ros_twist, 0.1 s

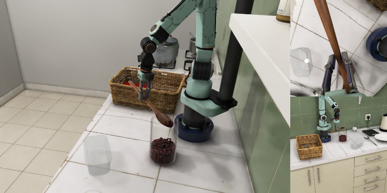R 209 -85 198, -1 -9 -100, -100 7 0, 17. Camera 695 599 634, -52 -72 -47, -82 57 3

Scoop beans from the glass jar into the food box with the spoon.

twist: {linear: {x: -0.006, y: -0.014, z: -0.022}, angular: {x: 0.31, y: 0.02, z: 0.00}}
gripper: {position: 0.000}
